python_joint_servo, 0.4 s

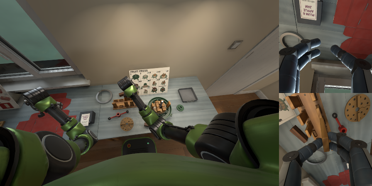R joints -36 16 103 -22 -90 -136, 510 59 256, -6 12 -99, -98 20 8, 6, tips 0 -12 144, 12 11 146, -12 12 146. L joints 42 12 118 -25 -96 -135, 417 564 314, 18 1 -98, -7 100 0, 20, tips 0 19 146, 12 -18 147, -12 -17 146. Torso joints 740. Base. Head -6 59. Camera 101 -5 950, 51 -5 -86, -10 -99 0
right.servo_j([-0.621, 0.280, 1.795, -0.380, -1.570, -2.372])
right.gripper.move(0.006)
right.move_thumb(0.000, -0.012, 0.144)
right.move_index(0.012, 0.011, 0.146)
right.move_middle(-0.012, 0.012, 0.146)
left.servo_j([0.730, 0.214, 2.059, -0.439, -1.672, -2.349])
left.gripper.move(0.020)
left.move_thumb(0.000, 0.019, 0.146)
left.move_index(0.012, -0.018, 0.147)
left.move_middle(-0.012, -0.017, 0.146)
torso.move(0.740)
base.move(0.000, 0.000, 0.000)
head.move(-0.101, 1.029)

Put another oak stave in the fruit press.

right.servo_j([-0.510, 0.086, 2.142, -0.435, -1.755, -2.426])
right.gripper.move(0.000)
right.move_thumb(0.000, 0.008, 0.134)
right.move_index(0.012, -0.004, 0.139)
right.move_middle(-0.012, -0.003, 0.140)
left.servo_j([0.730, 0.214, 2.058, -0.439, -1.671, -2.349])
left.move_thumb(0.000, 0.019, 0.145)
left.move_index(0.012, -0.018, 0.146)
left.move_middle(-0.012, -0.018, 0.146)
